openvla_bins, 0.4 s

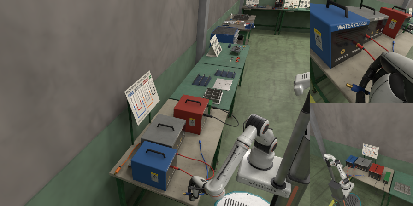R 218 580 1407, -33 80 51, 2 -53 85, 0, tips 24 50 154, 26 79 157, 9 64 89, -14 61 80, -31 59 72. Base. Camera 1318, -3 -85 -52

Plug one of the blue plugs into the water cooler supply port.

131 109 154 129 178 157 0 128 128 128 128 128 128 128 128 128 128 128 128 128 128 128 128 128 128
